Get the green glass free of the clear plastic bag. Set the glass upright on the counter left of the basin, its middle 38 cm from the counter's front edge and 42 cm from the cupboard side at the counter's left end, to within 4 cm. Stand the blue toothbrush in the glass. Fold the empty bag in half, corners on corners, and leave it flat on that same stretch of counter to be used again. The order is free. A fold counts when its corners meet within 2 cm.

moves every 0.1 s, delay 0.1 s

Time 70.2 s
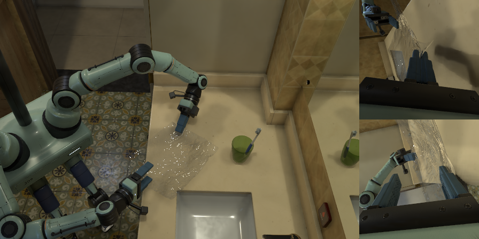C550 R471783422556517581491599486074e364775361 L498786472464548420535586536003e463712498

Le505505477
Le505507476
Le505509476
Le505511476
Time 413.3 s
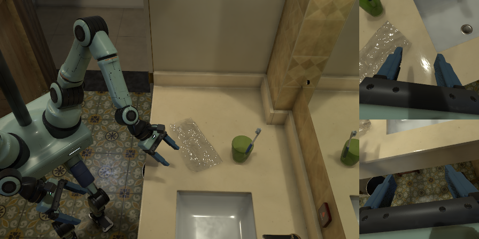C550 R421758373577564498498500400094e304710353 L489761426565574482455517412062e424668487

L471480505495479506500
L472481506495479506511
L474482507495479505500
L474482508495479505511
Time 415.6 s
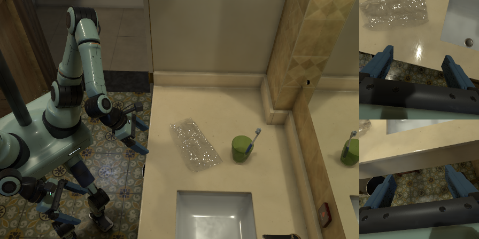C550 R421758373577564498498500400094e304710353 L469747431557582504506500400094e417666494

done
